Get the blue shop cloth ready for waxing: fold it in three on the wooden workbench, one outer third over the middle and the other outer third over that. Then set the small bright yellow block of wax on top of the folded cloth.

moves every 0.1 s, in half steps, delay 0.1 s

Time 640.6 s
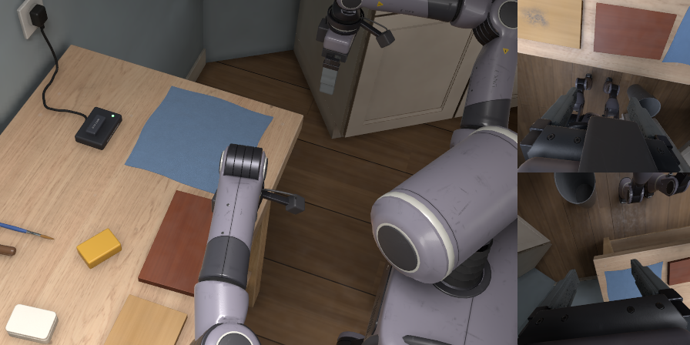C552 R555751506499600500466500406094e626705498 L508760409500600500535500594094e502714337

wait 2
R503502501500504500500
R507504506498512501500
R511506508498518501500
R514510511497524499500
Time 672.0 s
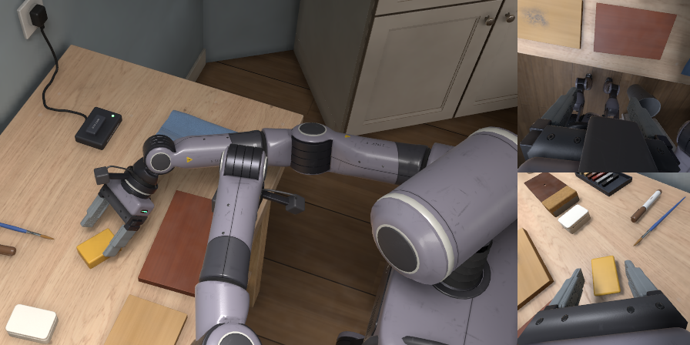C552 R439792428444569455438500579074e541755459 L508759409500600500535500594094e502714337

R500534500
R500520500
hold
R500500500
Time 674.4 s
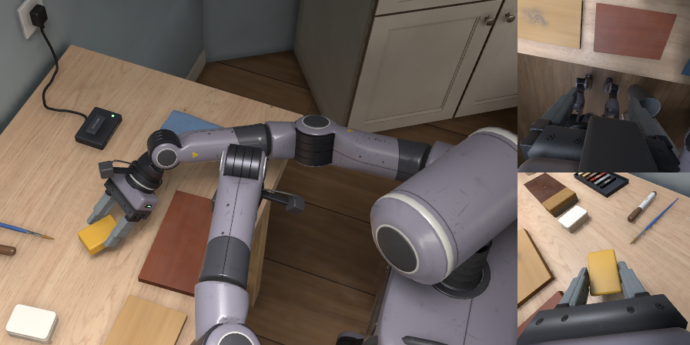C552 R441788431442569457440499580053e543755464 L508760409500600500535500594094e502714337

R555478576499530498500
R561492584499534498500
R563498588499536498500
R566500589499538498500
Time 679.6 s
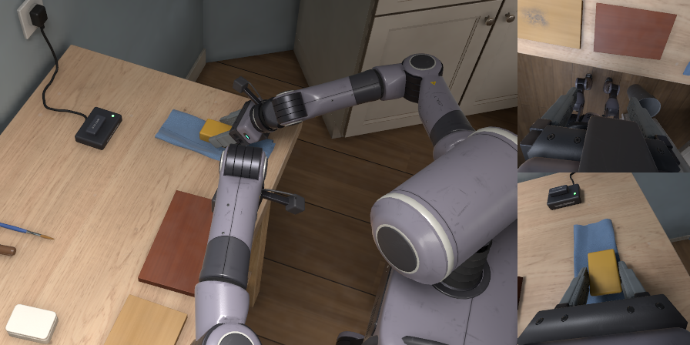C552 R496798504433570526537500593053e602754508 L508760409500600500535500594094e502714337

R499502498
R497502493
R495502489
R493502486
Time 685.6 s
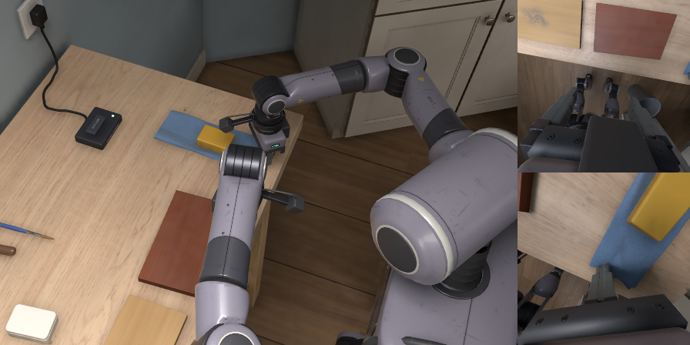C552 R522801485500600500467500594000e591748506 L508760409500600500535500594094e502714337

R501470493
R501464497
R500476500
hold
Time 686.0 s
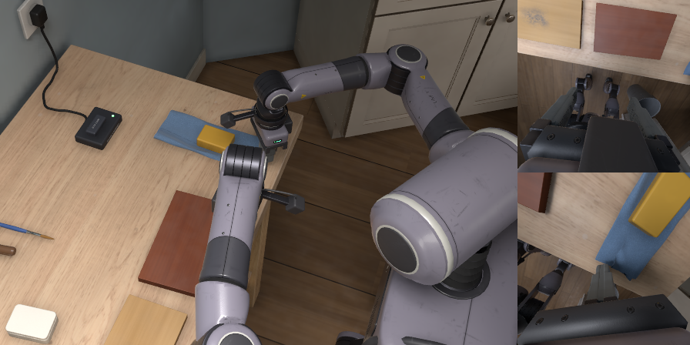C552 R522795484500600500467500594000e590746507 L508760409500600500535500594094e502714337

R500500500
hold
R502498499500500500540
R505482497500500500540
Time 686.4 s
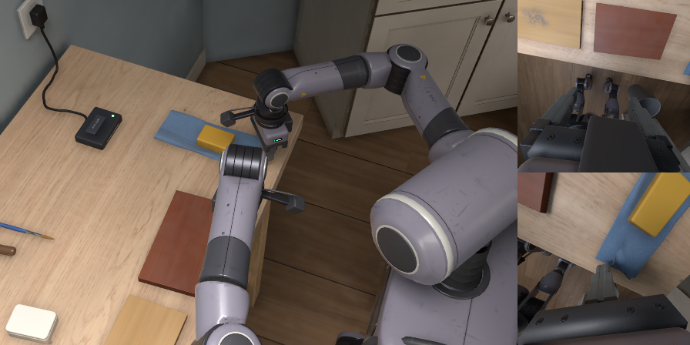C552 R522795484500600500467500594000e590746506 L508760409500600500535500594094e502714337

R512462497500500500540
R524440495500500500540
R540426492500500500540
R553426491500500500540
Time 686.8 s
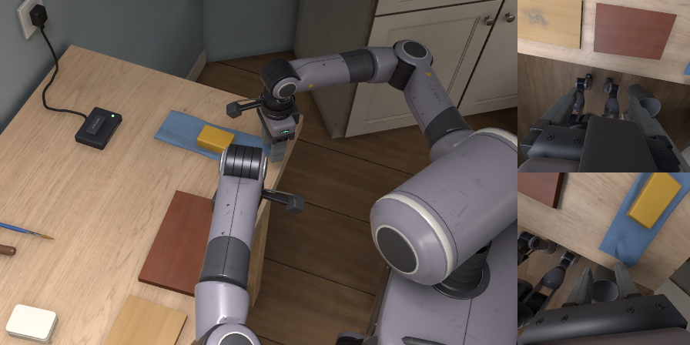C552 R527785483500600500467500594052e592744507 L508760409500600500535500594094e502714337

R558436491500500500540
R548450493500500500514e533476504
R533466496e523480502
R516484497e507496501
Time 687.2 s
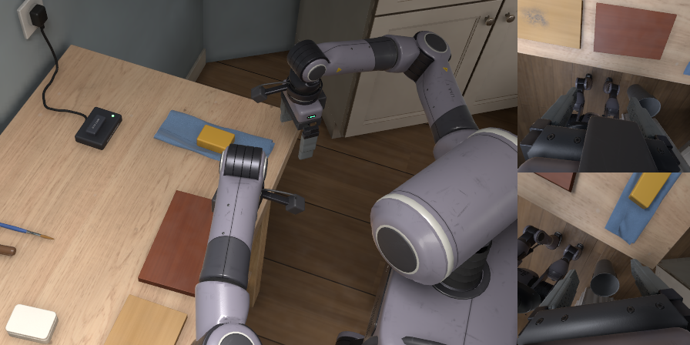C552 R537772481499600500467499594094e600739509 L508759409500600500535500594094e502714337

Re500502500
hold
hold
hold
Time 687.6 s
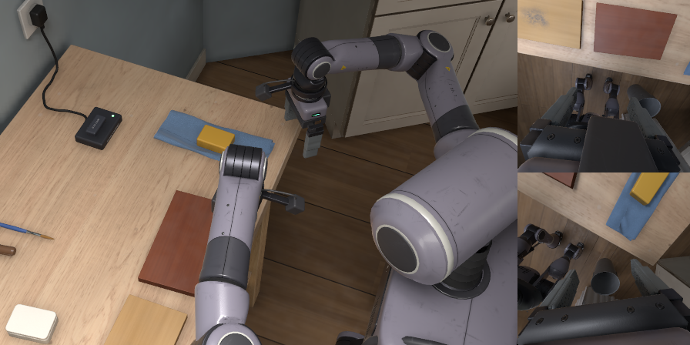C552 R539771481500600500467500594094e601738509 L508760409500600500535500594094e502714337

hold
hold
hold
hold
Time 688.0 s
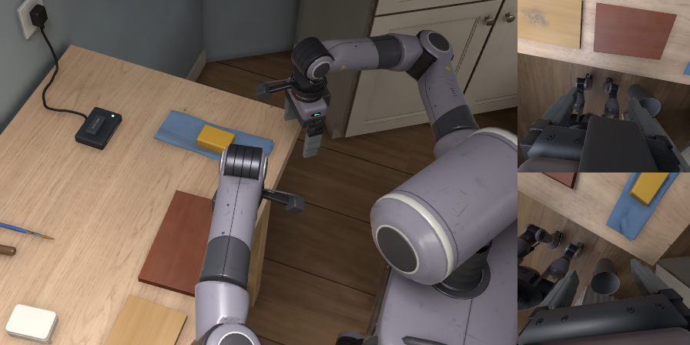C552 R539771481500600500467500594094e601738509 L508760409500600500535500594094e502714337

hold
hold
hold
hold
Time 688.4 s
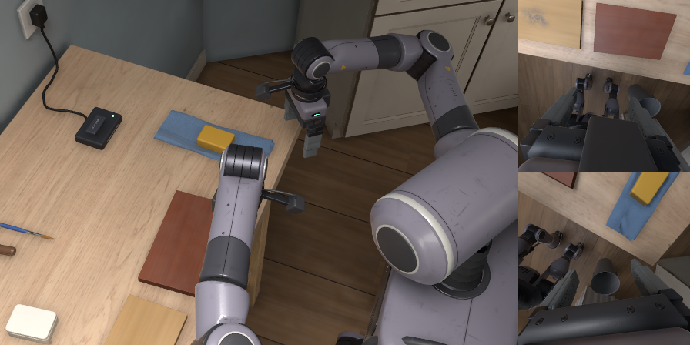C552 R539771481500600500467500594094e601738509 L508760409500600500535500594094e502714337

hold
hold
hold
hold
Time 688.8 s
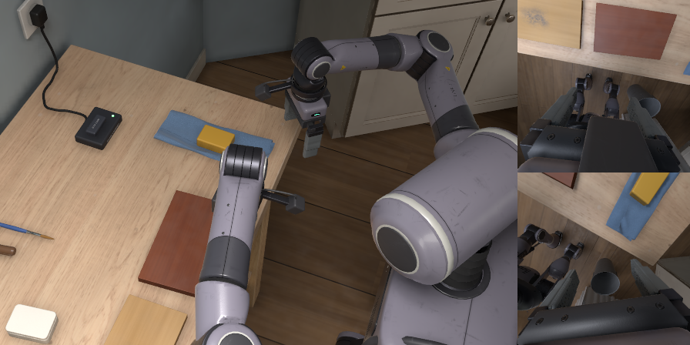C552 R539771481500600500467500594094e601738509 L508760409500600500535500594094e502714337

hold
hold
hold
hold
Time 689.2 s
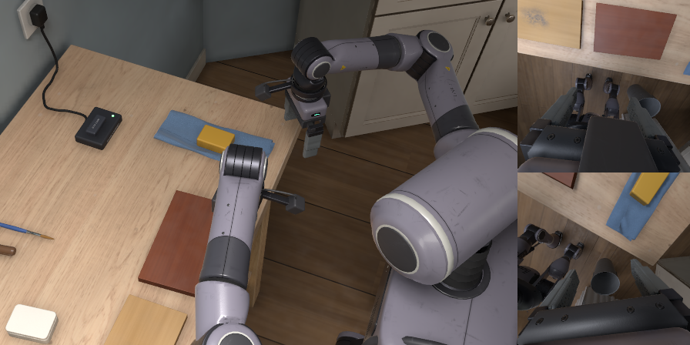C552 R539771481500600500467500594094e601738509 L508760409500600500535500594094e502714337

done
